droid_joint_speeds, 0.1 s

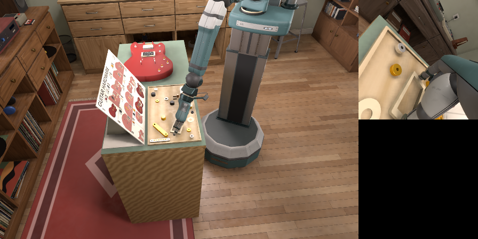R joints 14 73 82 -16 -28, 682 -162 879, 4 -31 -95, 99 14 0, 64, tips 15 -9 124, 15 96 127, 6 44 74. Torso joints 844. Base. Camera 1381 177 1728, -63 -30 -72, -41 91 -2

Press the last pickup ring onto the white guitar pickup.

[0.00, 0.00, 0.00, 0.00, 0.00, 0.51, 0.001, 0.019, 0.005, 0.000, 0.000, 0.000, 0.000, -0.001, -0.015, 0.000, 0.000, 0.000, 0.00]
